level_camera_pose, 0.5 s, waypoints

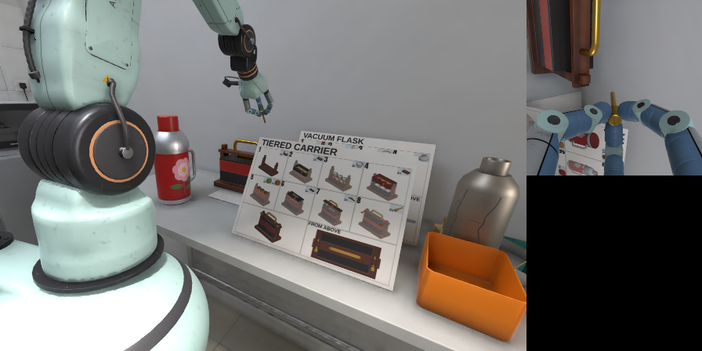R -4 52 851, 26 72 64, 72 -59 37, 9, tips 0 -12 146, 11 6 146, -11 6 146. Base. Camera 1238, 1 32 95, 100 -3 0
R499513463526572564572441537009t500500500i500500500m500500500 B500500500

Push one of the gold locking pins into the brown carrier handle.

R487532464538536585578438491000t500507496i489495495m510495494
